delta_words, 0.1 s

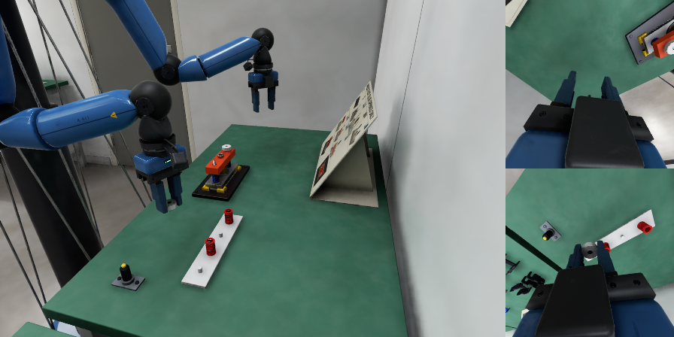R -194 373 567, 0 100 -1, 66 1 75, 28. L 30 320 1093, 0 100 0, -90 0 -44, 50. Base. Camera 512, -1 46 89, 100 3 0

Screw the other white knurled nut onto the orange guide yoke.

R right 9 up 2 away 39 tipaway 1 ccw 9 close 28 L right 0 B500500500
